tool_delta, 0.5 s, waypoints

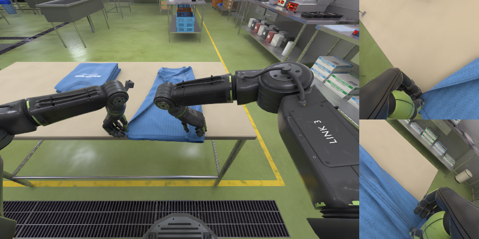R 55 461 368, -2 100 0, 99 2 12, 25, tips 15 27 124, 21 67 125, 4 67 125, -13 68 121, -28 70 109. L -239 477 377, 29 95 -6, 93 -30 -21, 0, tips 14 -47 122, 17 -57 126, 3 -53 124, -12 -49 122, -27 -51 109. Base. Head 0 47. Camera 1301, 0 73 68, 100 0 0

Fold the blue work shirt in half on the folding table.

R502500499500500500506t500497500i500503500m500503500r500501500l500503500 L500500499t505477488i502521491m501506497r500500500l500500500 B500500500
